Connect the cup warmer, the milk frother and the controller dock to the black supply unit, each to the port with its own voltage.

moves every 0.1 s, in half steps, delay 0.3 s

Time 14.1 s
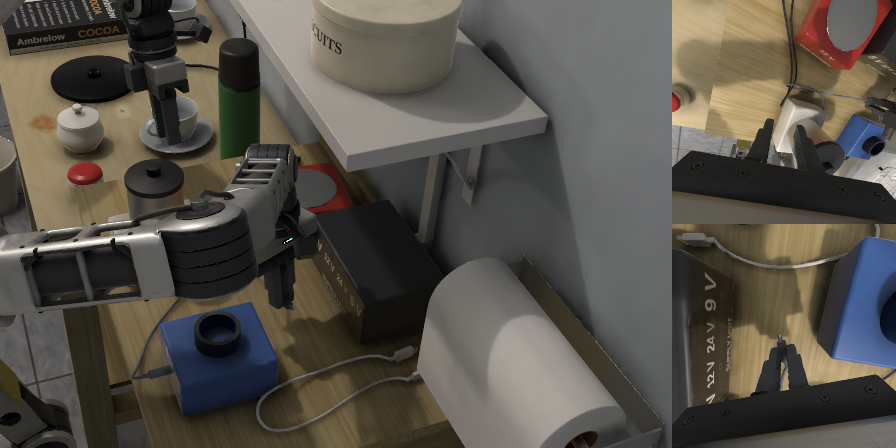C540 R496728482509599491432499426010e479650420 L451701537513597478550475417029e388645595

R520490482500438498500
R520492482500438498500
R522496484500440498500
R525500487500440498500e494504478
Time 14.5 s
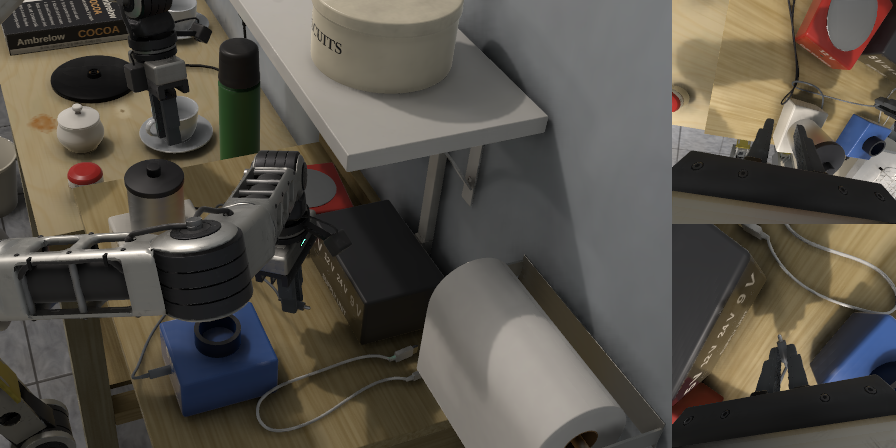C540 R499726478511599495467499406010e478651413 L451701537513597478550475417029e388645595

R531510490500446498500
R532518495500456498500
R527524500498474498500
R520522504500490498500
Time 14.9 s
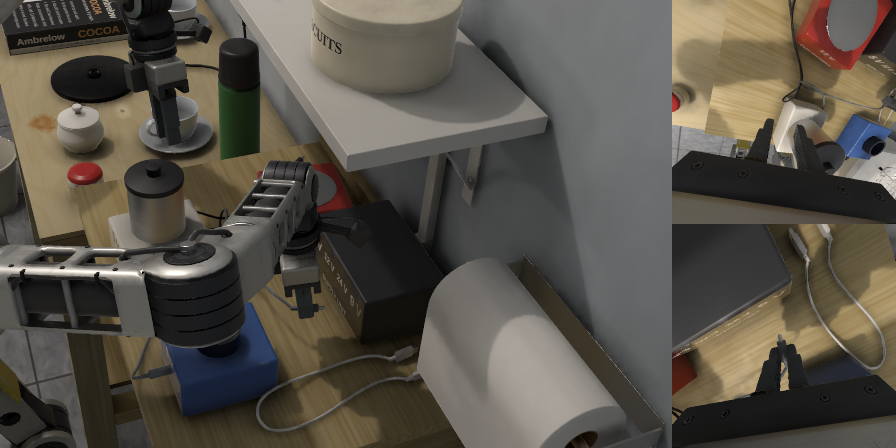C540 R504725474513599501512500401010e477652407 L450701537513597478550475417029e388645595

R511512504
hold
hold
hold
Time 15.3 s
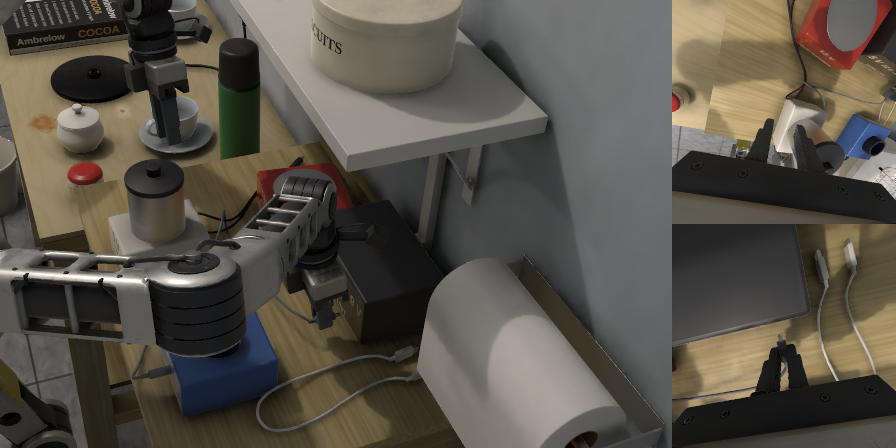C540 R511730474513599505538500407010e478655407 L451701537513597478550475417029e388645595

R505500497498498500500
R510500494498498502500
R511500496
R511498498
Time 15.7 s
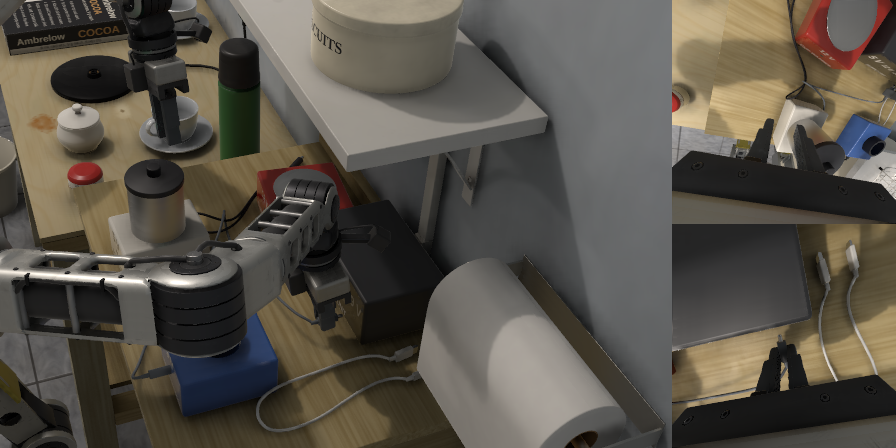C540 R511730474513599505538500407010e478655407 L451701537513597478550475417029e388645595

R510498502
R509498504
R513500505
R515500505
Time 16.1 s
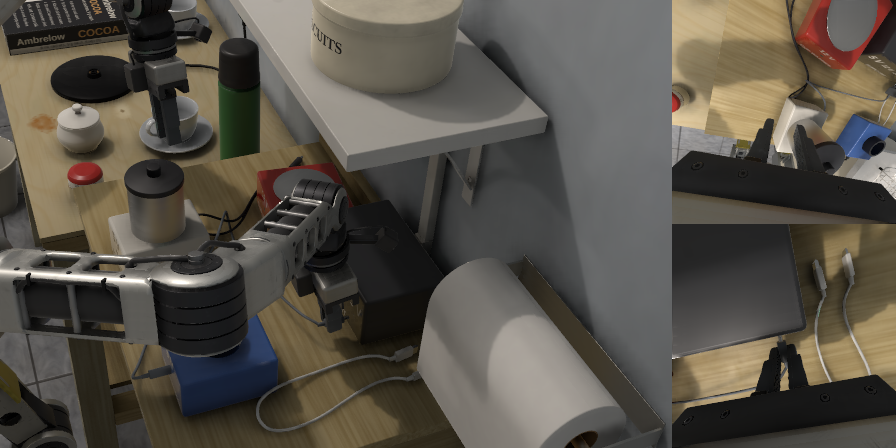C540 R514730473513599504538499408010e478656407 L451701537513597478550475417029e388645595

R515500505
R517498508
R521498509
R525498509
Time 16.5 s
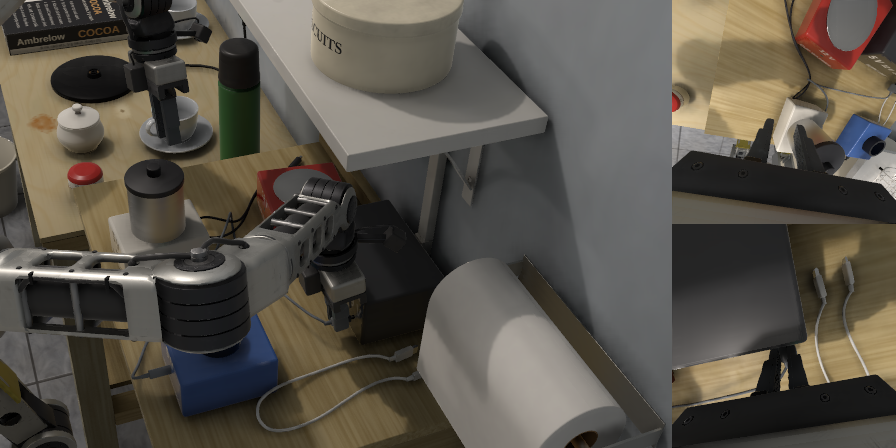C540 R516730474512599504538499408010e479656409 L450701537513597478550475417029e388645595

R521498509
hold
hold
hold
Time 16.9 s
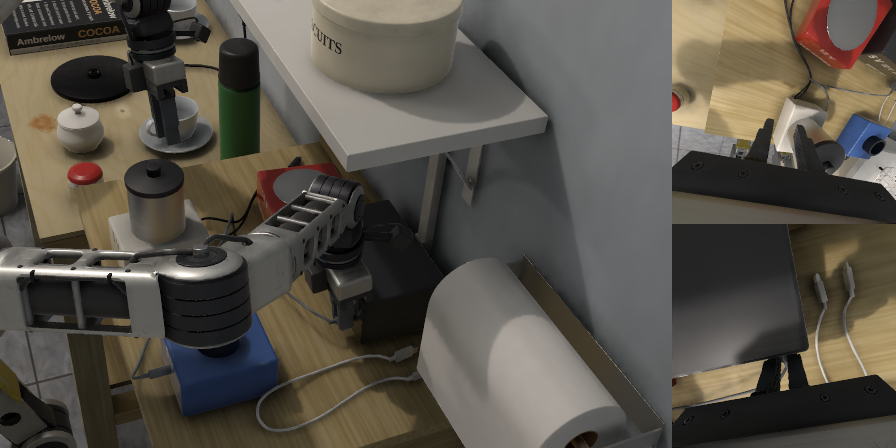C540 R518730474511599503538499408010e479657411 L450701537513597478550475417029e388645595

R513498505
R507500504
R502500502
R496500499
hold
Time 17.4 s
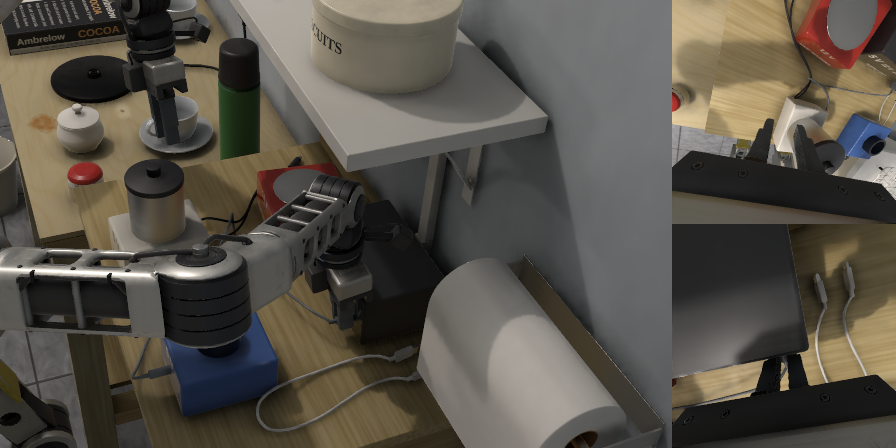C540 R518730474511599503539499408010e480657411 L450701537513597479550475417029e388645595

hold
hold
R496498499500500502519 L505506505502498500500
L515514514503494503500
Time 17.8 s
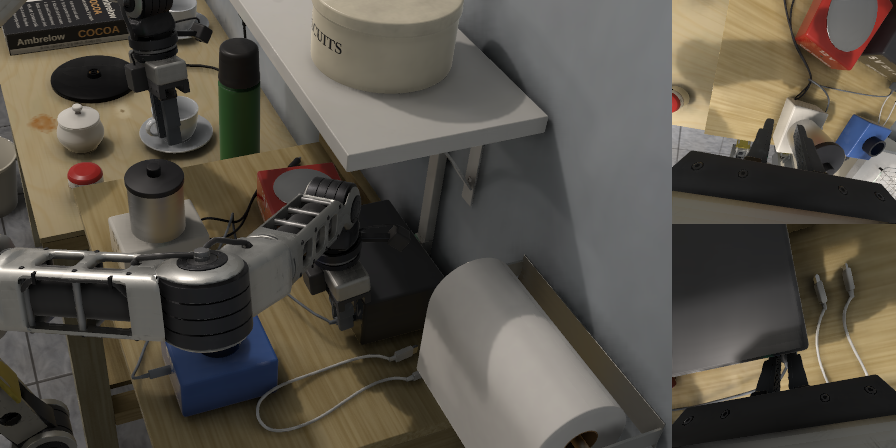C540 R518730474513599504538499408010e479657410 L451701537513597478550475417029e388645595

L533528528505488503500
R500498500 L550538542509482504500
R496490499 L564538553511478504500e540502484
R493474496 L573530561511474504500e543502481
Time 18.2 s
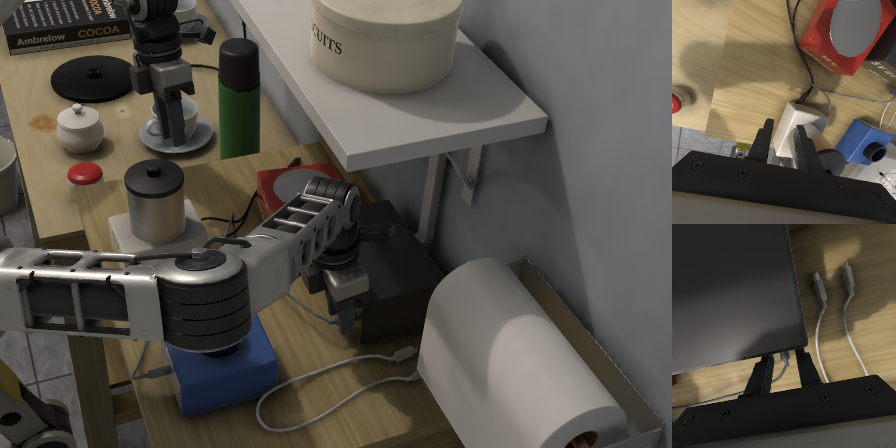C540 R517730474512599504538499408029e479657410 L452702539513597480552476418029e389645595

R488454491502502500500 L578516566511474504500e546500475
R483444484503504503500 L579506568513474505500e551500470
R483452464507514506500 L580506566514474503500e554502467
R484468439510522508500 L579514562514474503500
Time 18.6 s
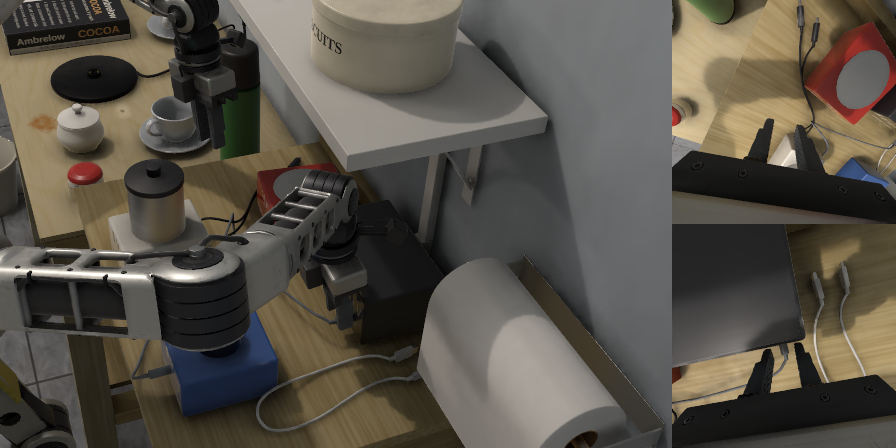C540 R516727474512599504538499408029e479655409 L465710549512599489565484426029e397646592

R486482423512528511500 L575532559514472501500
R489490418514530511500 L568550554514472501500
R489492418516532512500e454512419 L556562545514476501500
R489492418516532512500 L544562534512480501500
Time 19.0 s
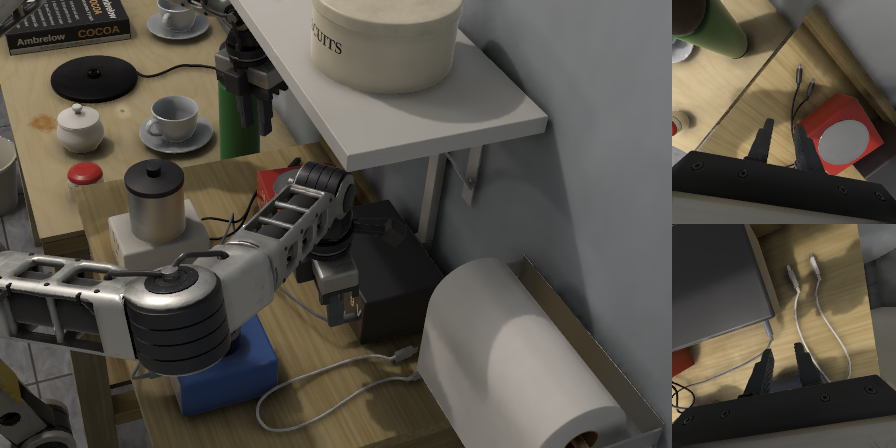C540 R512717464509599509527507404029e475652398 L484713565509600501580494441029e409647585

R489494426514528511500 L530546523509484498500
R492496435510524510500 L517528514507490497500
R494498454507518508500 L507514506
R496498472505512505500
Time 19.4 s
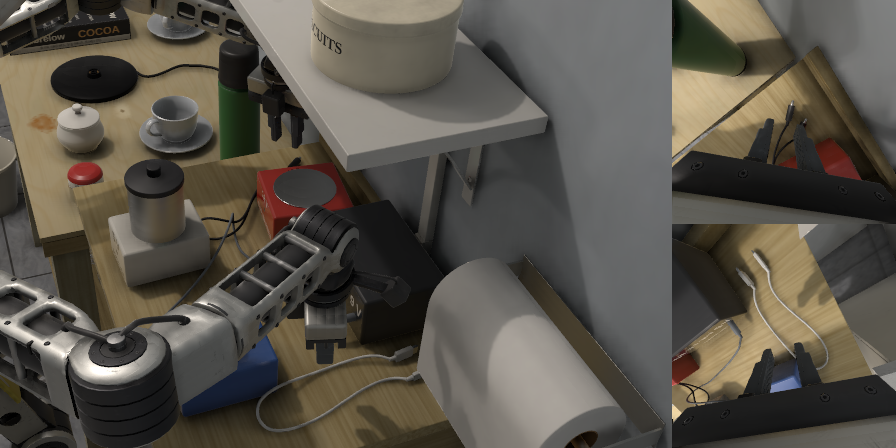C540 R510715447504598519503519402029e465655381 L494725574506599511589500455029e420656576

R499498487
R499500496500502500500
R500500500
hold
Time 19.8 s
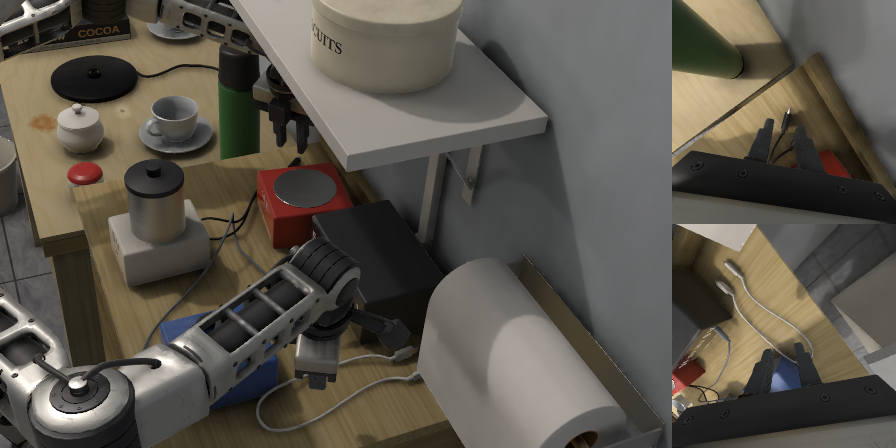C540 R509714438502597524490524404029e459659373 L496728575507599514590500457029e423658574

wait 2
L500510500
L500522498500502500500
L498534498500504502500
L499538496500504502500
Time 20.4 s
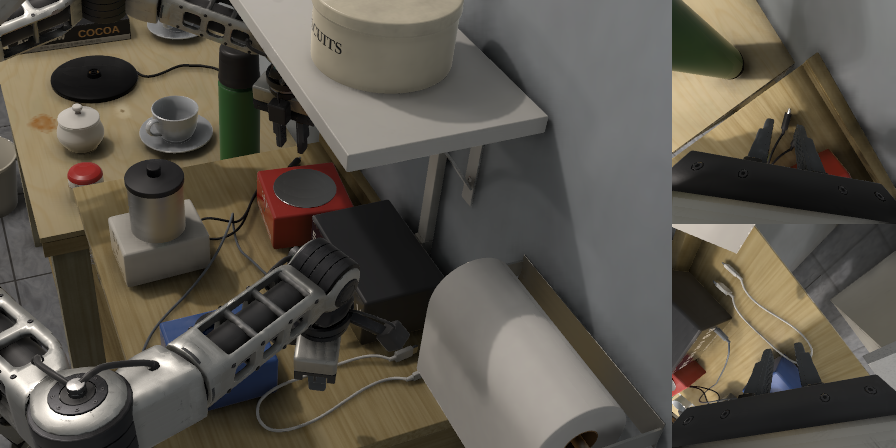C540 R509714438502597524490524403029e458659372 L496728575507599514590500457029e422658574

L498534498
L500524498
L500512500
hold
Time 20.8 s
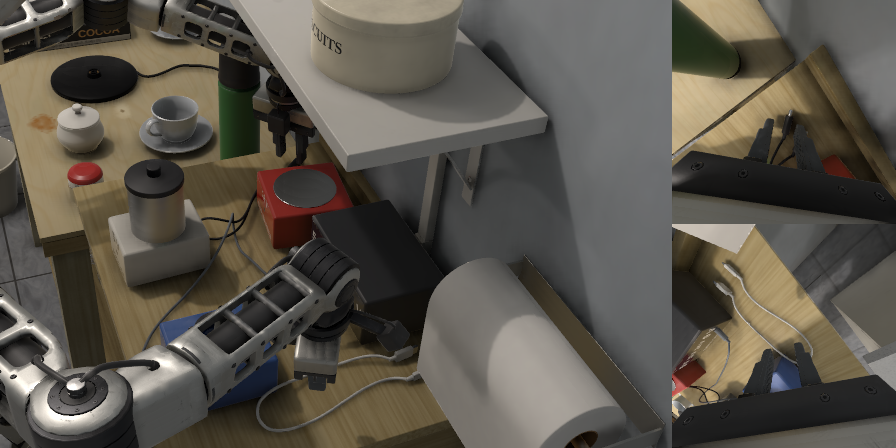C540 R509714438502597524490524403029e458659372 L496734574506599513590500456029e423661574

hold
L500500500500500498471
hold
hold
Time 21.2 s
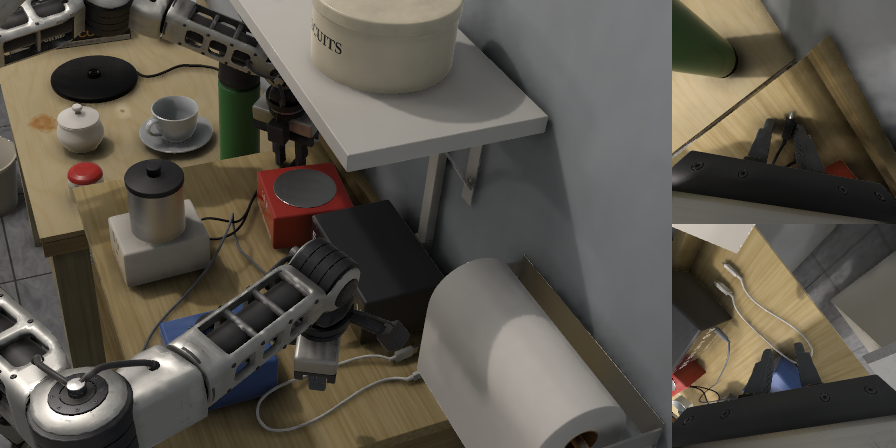C540 R509714438502597524490524403029e458659372 L496737574506599513589500455029e424663574

hold
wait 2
L500486500
L499470496498502500500
L499444485496506499500
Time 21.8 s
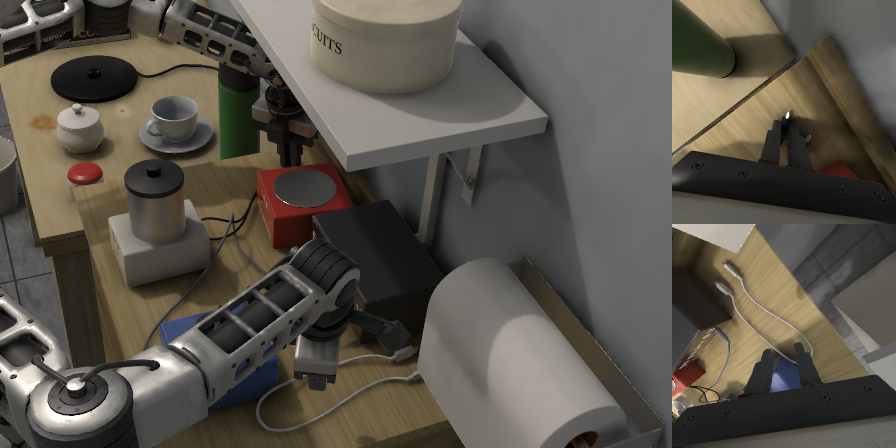C540 R509714438502597524490524403029e458659372 L496737574507599514589500455010e423663574

L497426475496510499500e489454502
L499416457494516499500
L503418439492520498500
L505430419491524496500
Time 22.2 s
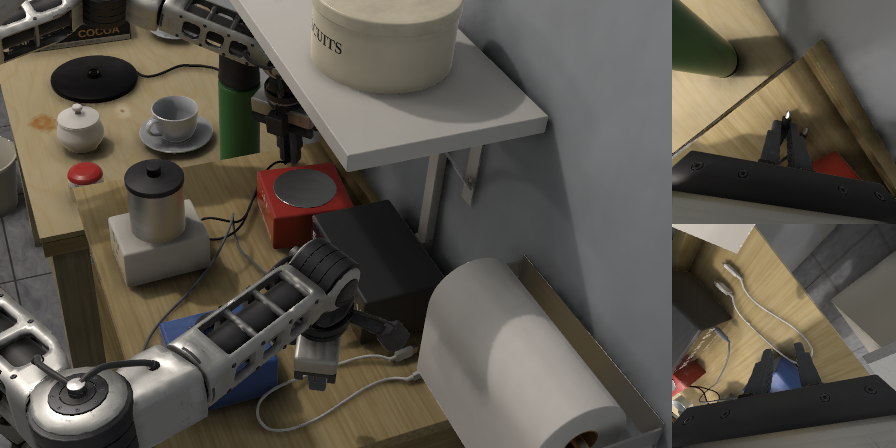C540 R509714438502597524490524403029e458659372 L496731573508599512589499454010e422660575

L502446404491526494500
L502468394491524494500
L506484389491524494500
L507496389491524492500
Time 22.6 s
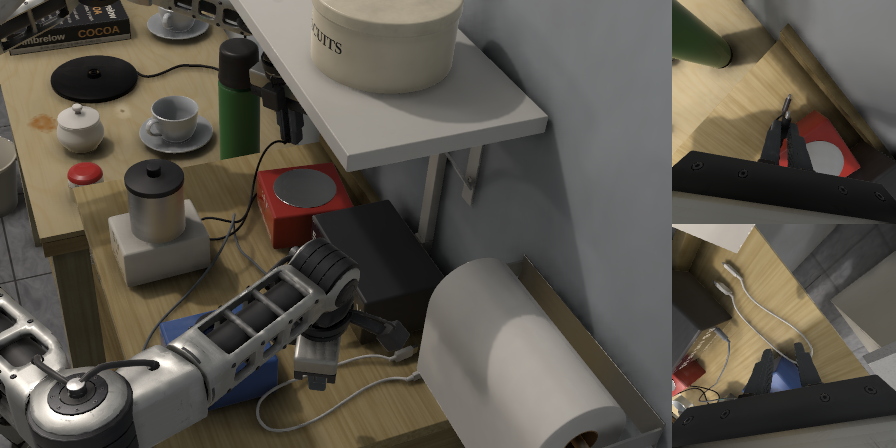C540 R509714438502597524490524403029e458659372 L496714561511599506581494442010e421650574

L507498389491522492500e519496469
L503500390491522494500e522496464
L503502390491522494500
L501510390491524492500
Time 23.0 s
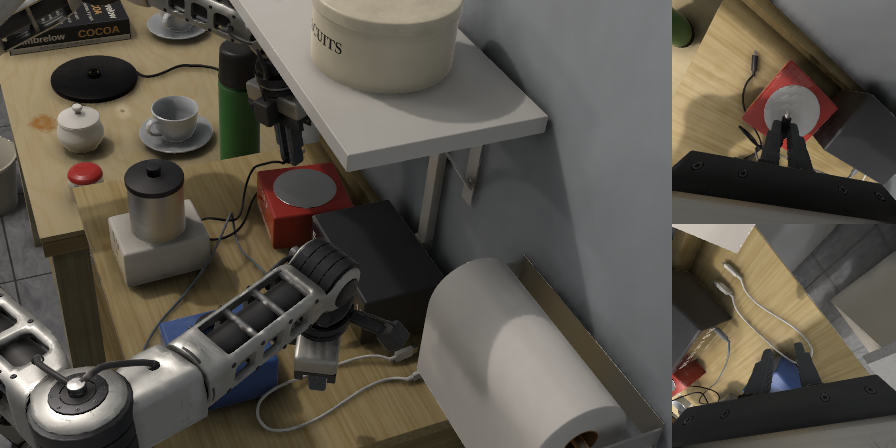C540 R509714438502597524490524403029e458659372 L497709537517599497568487428010e423648569

L501520390492524490500
L501540398492524490500
L505558409492522490500
L514568435493518492500
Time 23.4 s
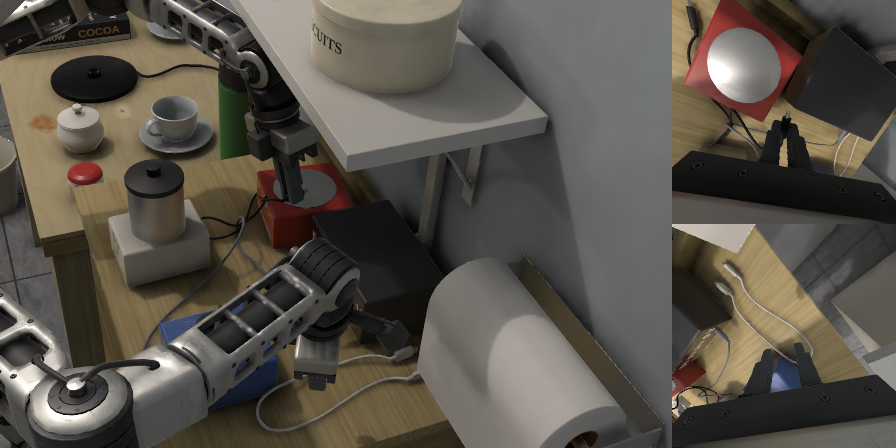C540 R509714438502597524490524403029e458659372 L498710514520597488555479419010e429648561

L523566462495512495500
L523552487
L516534499500502498500
L509514504
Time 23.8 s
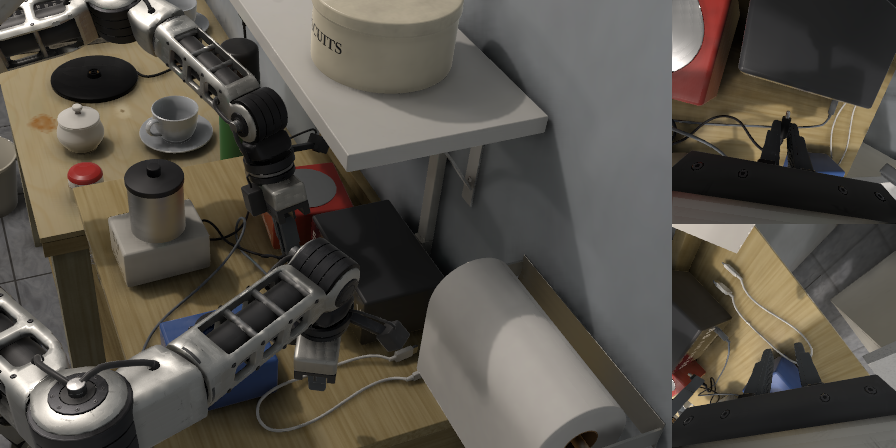C540 R509714438502597524490524403029e458659372 L500721494524595480540472413010e434656553

hold
hold
hold
L501502506497502505500
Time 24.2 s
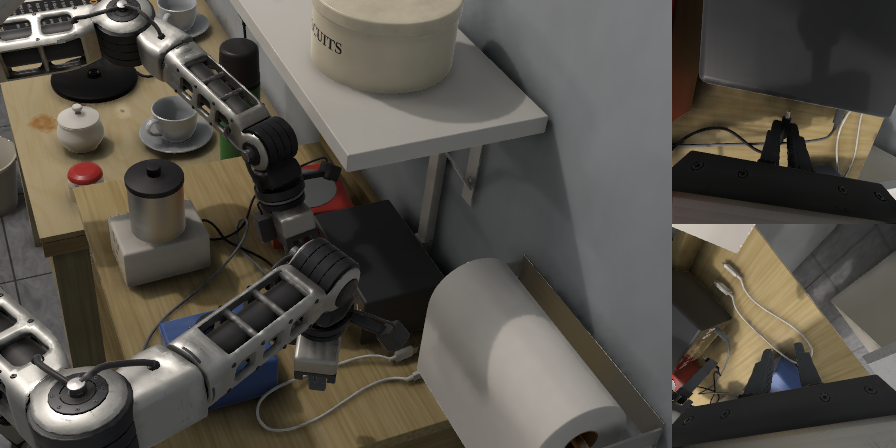C540 R509714438502597524490524403029e458659372 L503729493525595478537470412010e436662550

L502504511496504509500
L505506513496504511500
L506504510496502509500
L509502508
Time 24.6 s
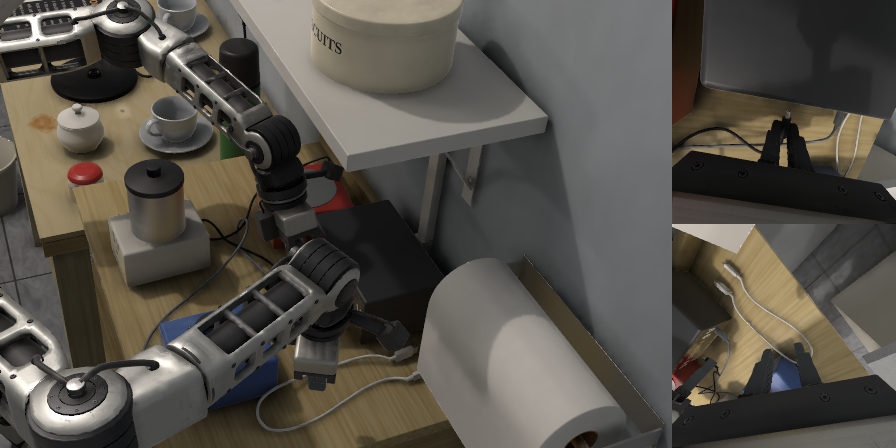C540 R509714438502597524490524403029e458659372 L504730494522595477536470412010e436662550

L513500507
L515500505
L515502505
L515500505
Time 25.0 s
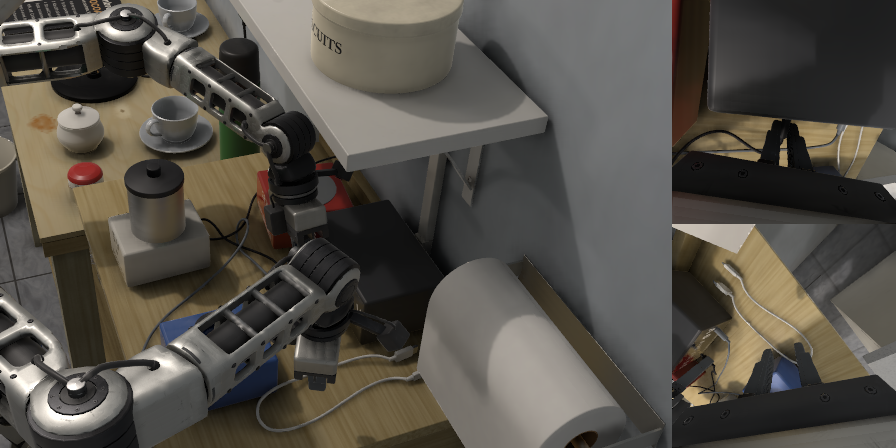C540 R509714438502597524490524403029e458659372 L505730496517595475537470412010e436665549

L519498508
L520498510
L524500511
hold
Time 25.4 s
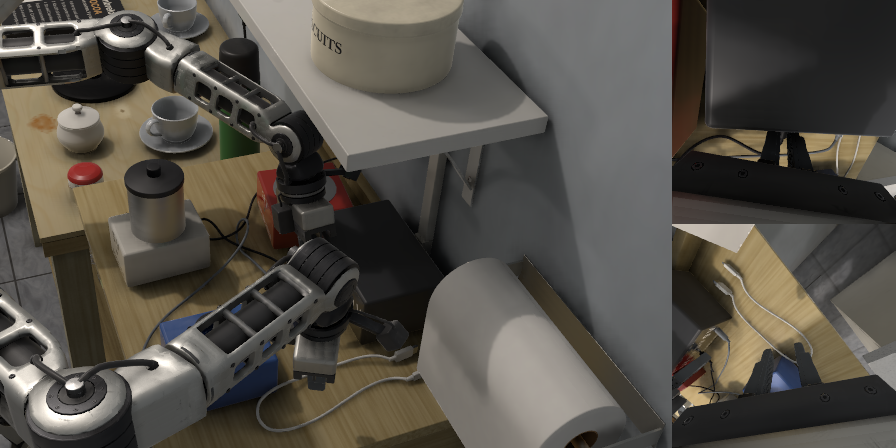C540 R509714438502597524490524403029e458659372 L507730496516595475537470412010e437667547

hold
hold
L511500506
L505500505
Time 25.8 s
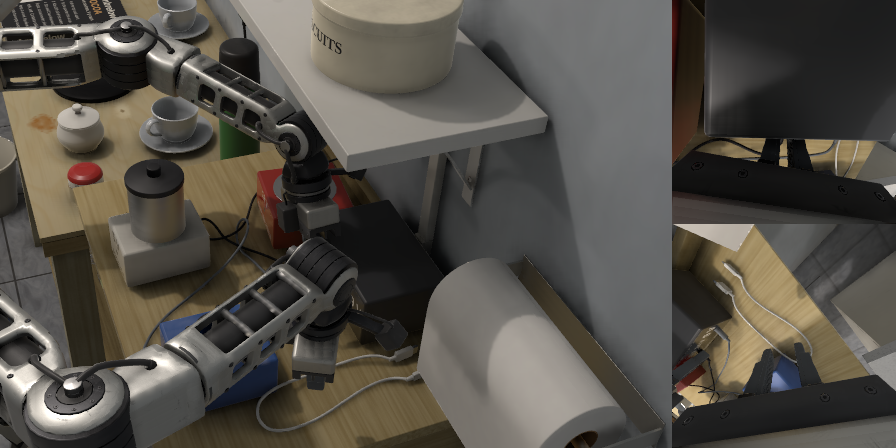C540 R508714438502597524490524403029e458659372 L509730497515595474537470412010e438668544

L500500502
L496502499
hold
L494500499
hold
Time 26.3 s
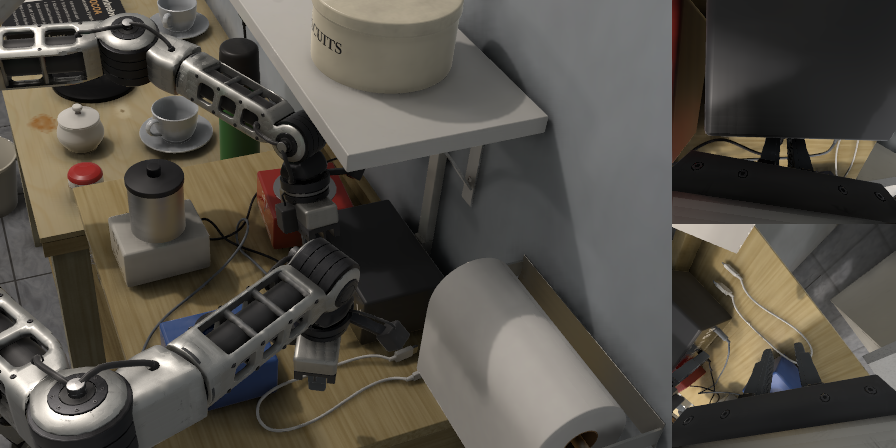C540 R509714438502597524490524403029e458659372 L509731497517595475537470412010e437667546

hold
L494500499500502502519
hold
hold
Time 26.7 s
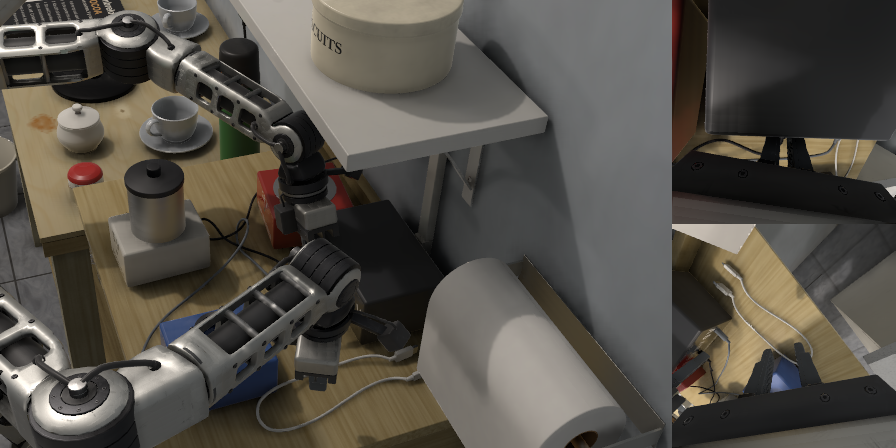C540 R509714438502597524490524403029e458659372 L509731497518595475537470412010e437667547

hold
hold
hold
hold
hold
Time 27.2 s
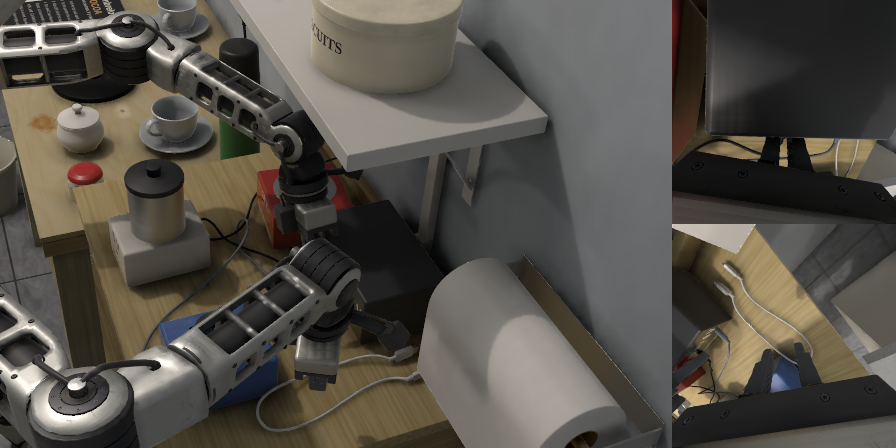C540 R509714438502597524490524403029e458659372 L509731497518595474536470412010e437667547

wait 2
L500498500
L498486502
L493472503
L484452507500498500500e491462521
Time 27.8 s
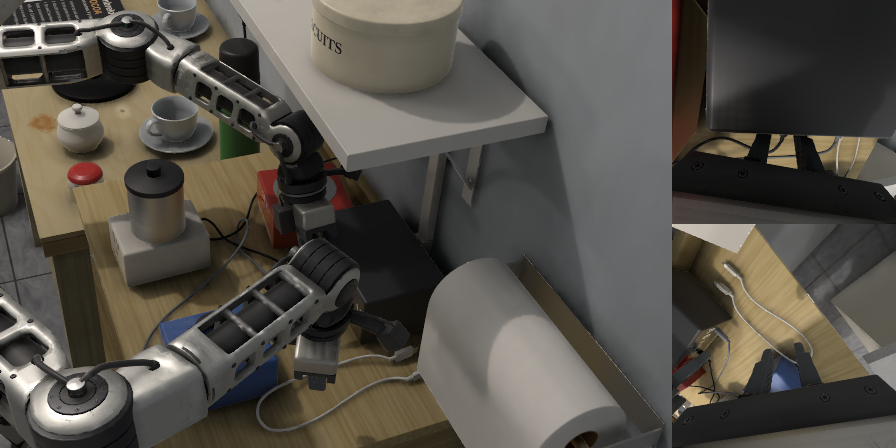C540 R509714438502597524490524403029e458659372 L508731497517595474536470412029e437667547

L475438513502496500500
L458434532505492503500
L446442552507490506500
L447456577509486506500
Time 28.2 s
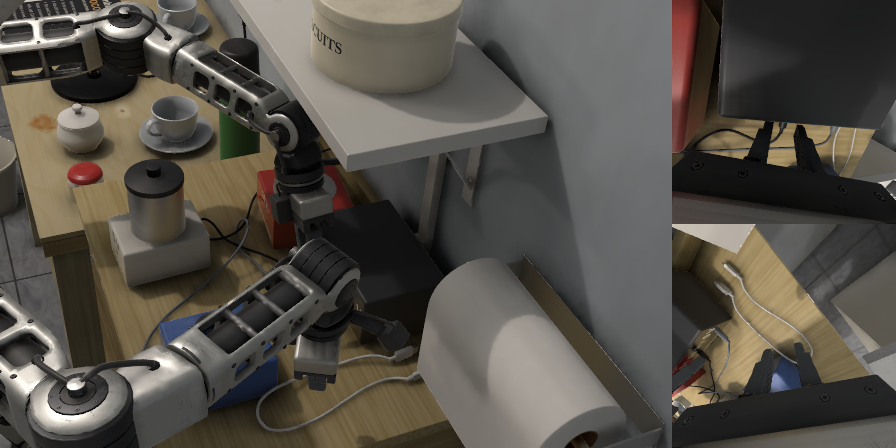C540 R509714438502597524490524403029e458659372 L506725498517595475537470412029e436663549

L457470595511482506500
L481482606513480505500
L502492613511482504500e474486535
L512498615511482504500
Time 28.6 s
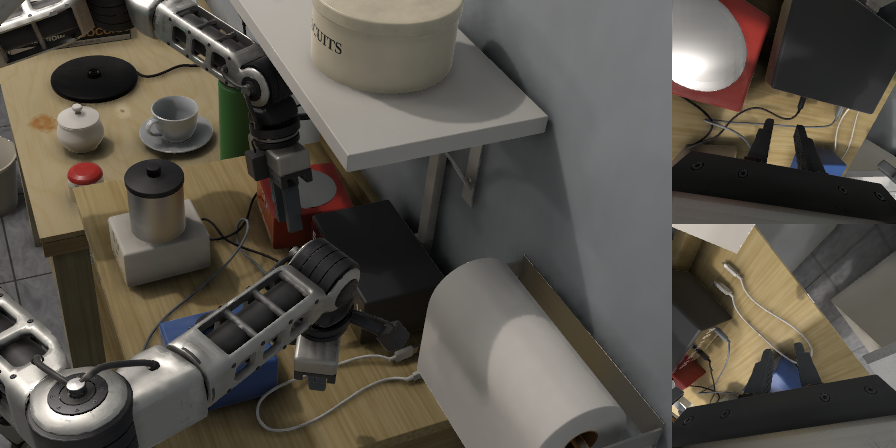C540 R509714438502597524490524403029e458659372 L496712508517597481544475414029e429652561

L514498616511484504500
L516500616511484504500
L518506616511482504500
L518522608514480503500
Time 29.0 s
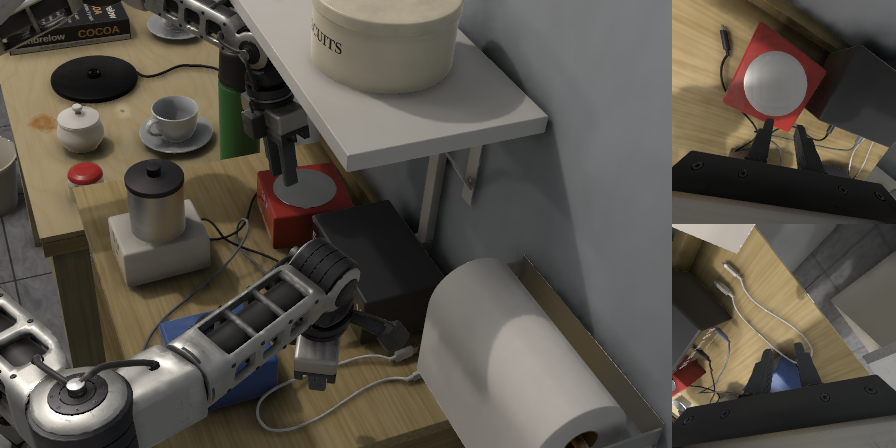C540 R509714438502597524490524403029e458659372 L494710529516598490555483418029e423648570

L517540594514480503500
L511562564514482501500
L503574533512484501500
L500562510508488500500
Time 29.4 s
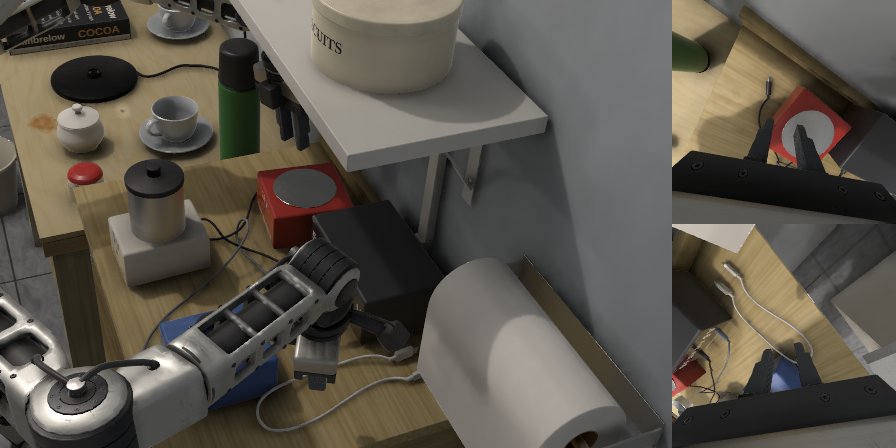C540 R509714438502597524490524403029e458659372 L498711556513599501567492426029e422651573

L502540500506492499500
L502520498
hold
hold
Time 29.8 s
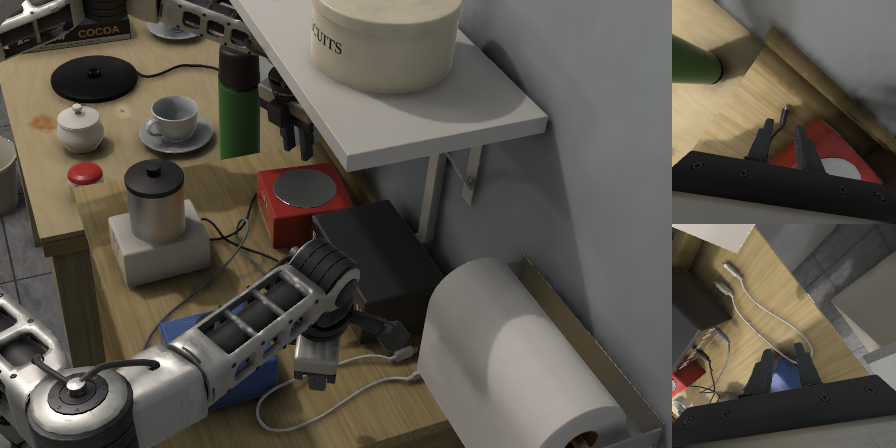C540 R509714438502597524490524403029e458659372 L499725565511599511575499434029e424657573

hold
L498508500498500502500
L498522500
L500534500
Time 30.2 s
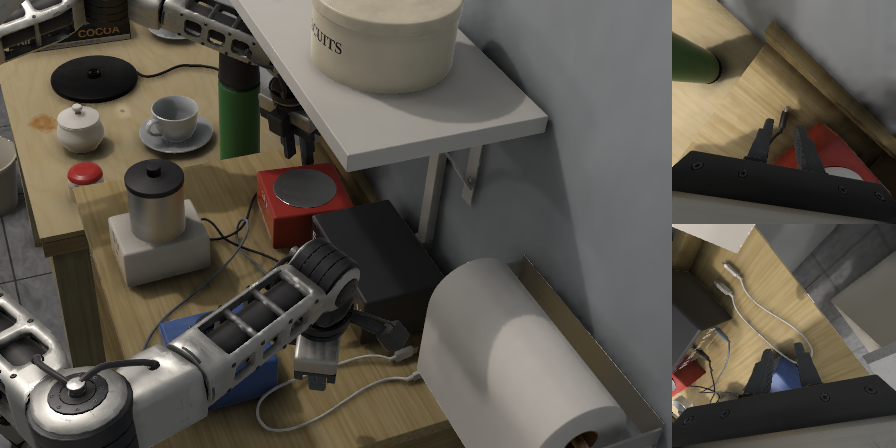C540 R509714438502597524490524403029e458659372 L499728565511599513576500435029e424658572

L502538498500502502500
L502534498
L500526498
L500514500
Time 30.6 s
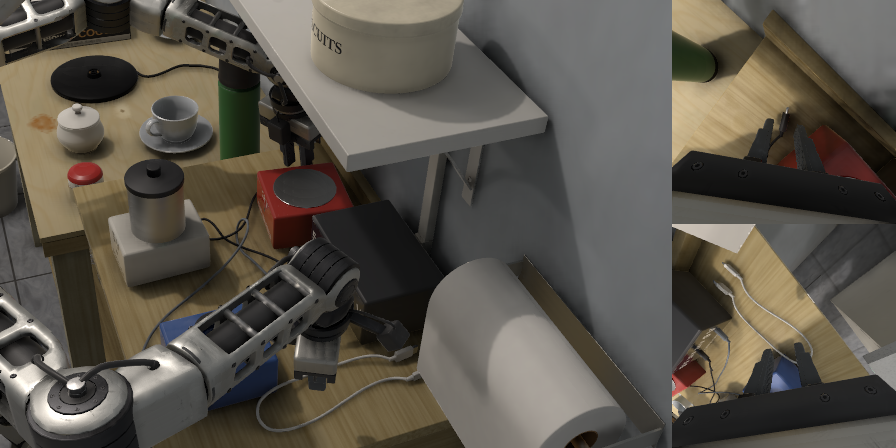C540 R509714438502597524490524403029e458659372 L499733565510599511576500435029e425661572

hold
hold
hold
L498500500500500500471
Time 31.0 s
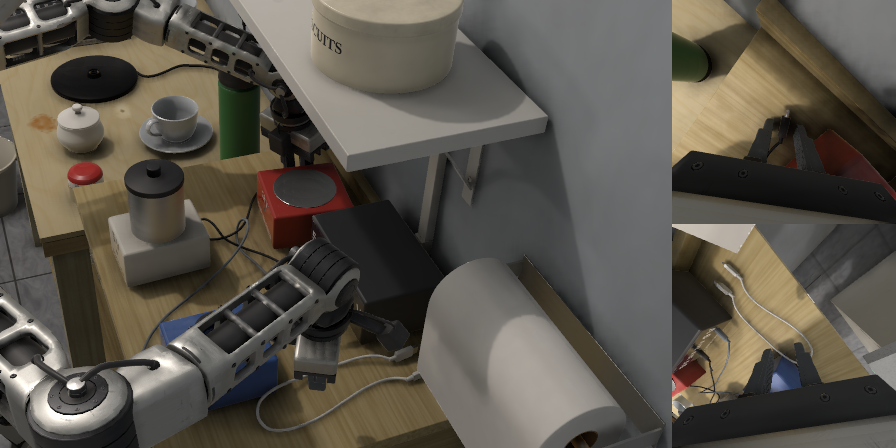C540 R509714438502597524490524403029e458659372 L499737565510599511576500435029e426664571

hold
hold
hold
hold
hold
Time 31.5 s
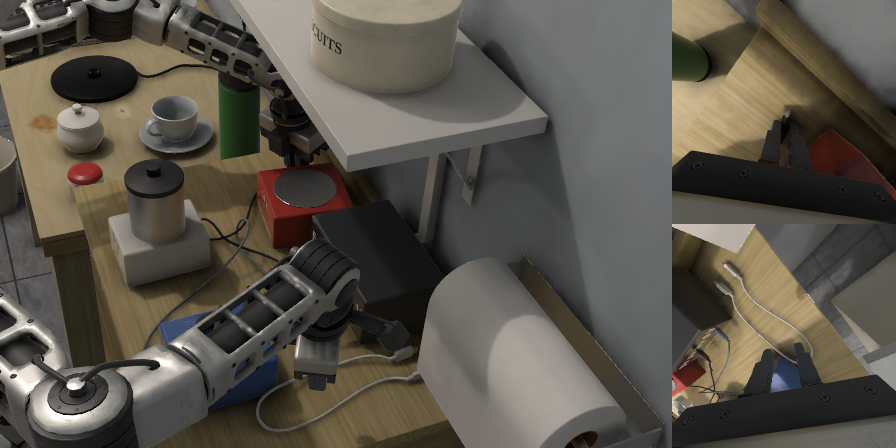C540 R509714438502597524490524403029e458659372 L499737565510599511576500435010e426664571

R492498510 L500488500e498484498
R479496522502500500500 L496474499498500500500e490478506
R464492543504498499500 L483452494493506496500e476468527
R454490564506498499500 L465440492489512496500
R455492586508496500500 L447440491481518494500
R464496601510496500500 L435450486477522493500
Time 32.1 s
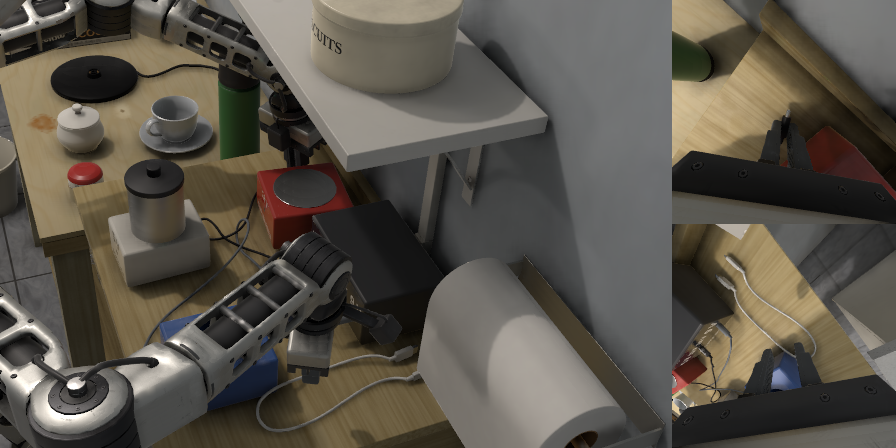C540 R506714441502597525490525404029e458659372 L499734565510599510576499434010e425661571

R481498608510496500500e543474558 L433460477475524491500
R494496611508498500500 L436468466476524489500
R503496611508498500500 L439480450476526489500
R503496611508496500500 L444488435476526487500
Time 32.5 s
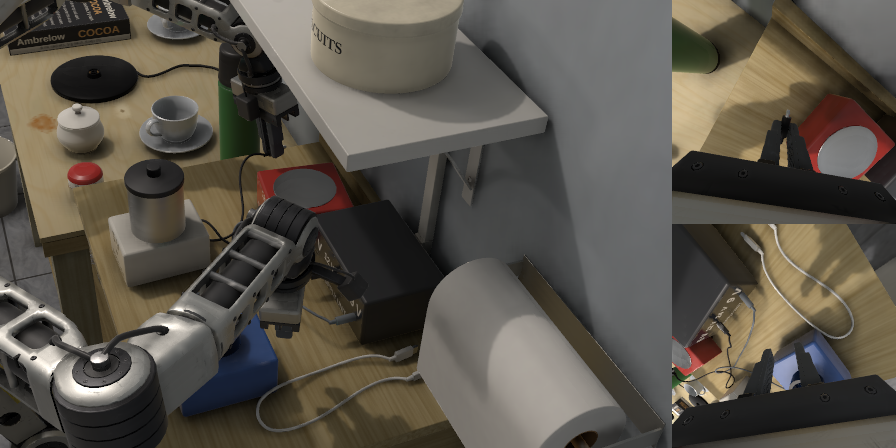C540 R497712460502595531493531405029e463657377 L487721562517598495565485426010e412654584

R503496611510496500500 L455502423476524487500e460514524
R503496611510498500500 L468510420477524485500e476518515
R503498609508498500500 L486518415477524483500e494526507
R503498609509498498500 L498524416477522483500
